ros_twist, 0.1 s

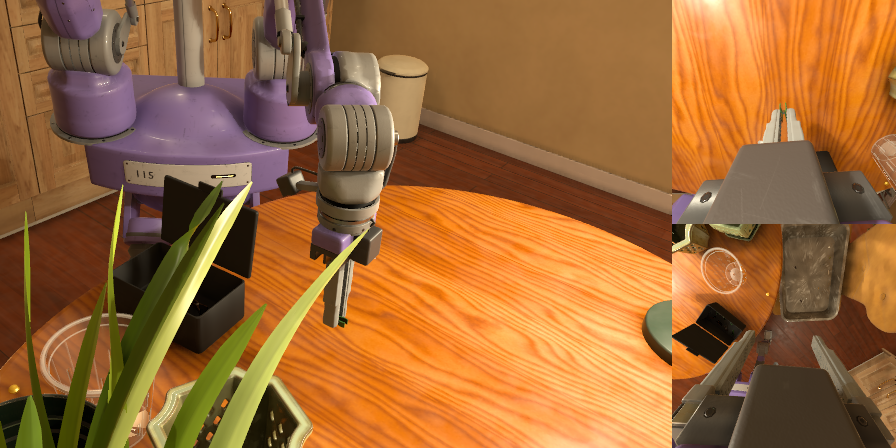R 529 -236 360, 0 0 -100, 0 -100 0, 80. L 517 209 80, -2 0 -100, 78 -62 -1, 8. Camera 1129 85 600, -83 15 -53, 13 99 9

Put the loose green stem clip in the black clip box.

right_twist: {linear: {x: 0.000, y: 0.000, z: 0.000}, angular: {x: 0.00, y: 0.00, z: 0.00}}
right_gripper: {position: 0.080}
left_twist: {linear: {x: -0.039, y: -0.117, z: 0.048}, angular: {x: 0.04, y: 0.06, z: -0.68}}
left_gripper: {position: 0.005}
